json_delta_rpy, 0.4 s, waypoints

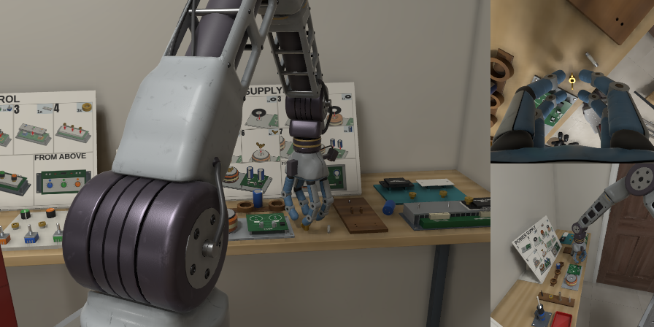R 858 74 38, -1 -2 -100, -36 -93 2, 19, tips 19 -17 147, 18 18 146, -18 17 147, -18 -17 146. Base. Camera -15 -300 476, 81 49 -32, 51 -86 -2

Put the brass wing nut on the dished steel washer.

{"arm": {"position": {"x": -0.1, "y": -0.2, "z": -14.4}, "rotation": {"roll": 0.0, "pitch": 0.0, "yaw": -0.4}, "grip": 0.11, "thumb": {"thumb_x": 0.0, "thumb_y": 1.8, "thumb_z": -0.5}, "index": {"index_x": 0.0, "index_y": -3.2, "index_z": 0.1}, "middle": {"middle_x": 0.0, "middle_y": -3.7, "middle_z": -0.3}, "ring": {"ring_x": 0.0, "ring_y": 3.4, "ring_z": -0.4}}, "base": {"forward": -0.2, "left": -0.2, "turn_left": 0.0}}
